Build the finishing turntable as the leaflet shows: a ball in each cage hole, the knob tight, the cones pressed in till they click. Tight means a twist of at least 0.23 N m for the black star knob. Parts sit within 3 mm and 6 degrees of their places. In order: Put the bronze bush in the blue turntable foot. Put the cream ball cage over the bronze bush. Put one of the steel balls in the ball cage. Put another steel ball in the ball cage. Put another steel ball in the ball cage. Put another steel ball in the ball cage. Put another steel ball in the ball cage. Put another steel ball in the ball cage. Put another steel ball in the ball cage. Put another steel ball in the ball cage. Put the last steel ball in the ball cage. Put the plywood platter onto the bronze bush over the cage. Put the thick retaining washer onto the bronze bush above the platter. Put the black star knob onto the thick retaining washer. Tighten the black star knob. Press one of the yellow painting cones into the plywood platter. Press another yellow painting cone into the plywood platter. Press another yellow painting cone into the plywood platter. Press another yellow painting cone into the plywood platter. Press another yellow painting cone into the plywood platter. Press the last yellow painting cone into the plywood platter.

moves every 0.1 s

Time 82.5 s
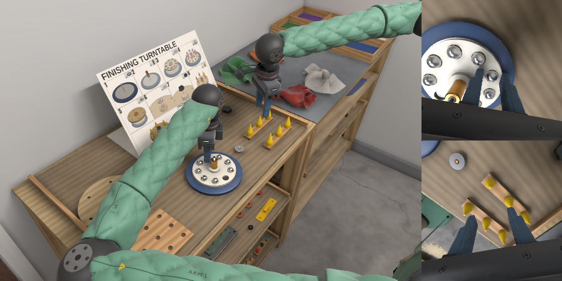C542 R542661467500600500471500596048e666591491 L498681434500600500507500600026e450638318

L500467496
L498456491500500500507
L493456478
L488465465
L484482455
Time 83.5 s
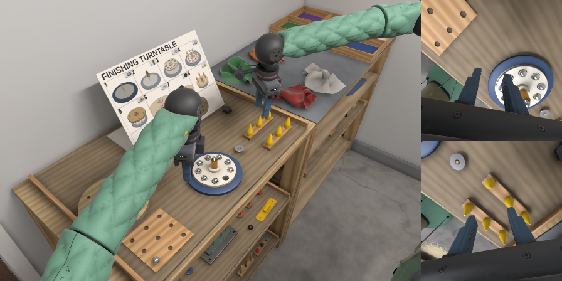C542 R542661467500600500471500596048e666591491 L484664397500600500507500600033e444628279

L483508448
L482507449e507493445
L482507449e509489444
L482508449
L483509450
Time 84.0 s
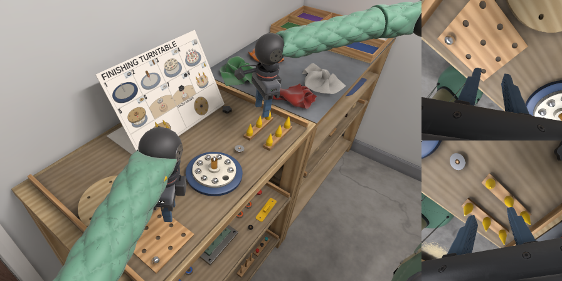C542 R542661467500600500471500596048e666592492 L474669368500600500507500600033e449623245

L483511451
L486518457
L489522466
L495518482
L499511494
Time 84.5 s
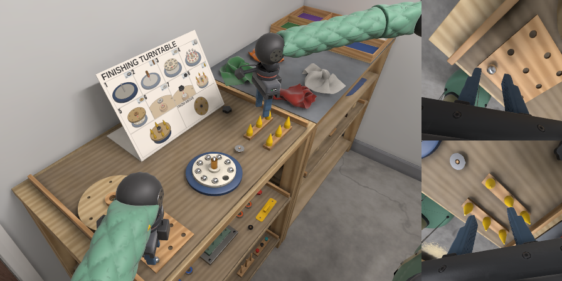C542 R543661467500600500471500596048e666592492 L467679349500600500507500600033e458619223

L501504501
hold
hold
hold
hold
